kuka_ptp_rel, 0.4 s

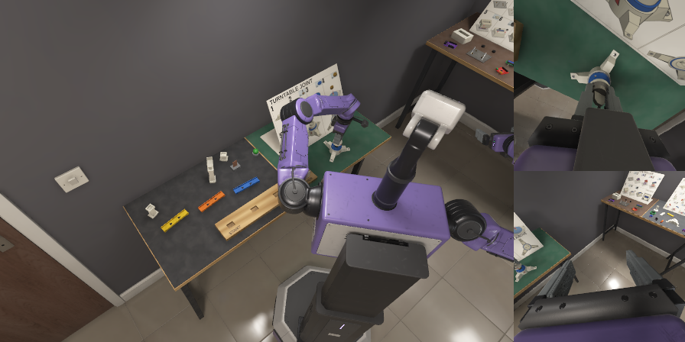R joints 151 115 76 144 45 102 -13, 402 -394 404, 87 -5 -50, 5 -98 19, 94. L joints 108 10 48 70 103 74 -86, 583 72 83, 0 0 -100, 93 -36 0, 25. Torso joints 762. Base. Camera -487 266 1233, 58 10 -81, 17 -99 0

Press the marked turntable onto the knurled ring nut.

R: PTP_REL {A1 -0.03, A2 0.05, A3 -0.10, A4 -0.12, A5 0.00, A6 -0.13, A7 -0.06}
L: PTP_REL {A1 -0.20, A2 -0.22, A3 0.00, A4 -0.42, A5 0.03, A6 0.11, A7 -0.17}
L: GRIP(15.3)
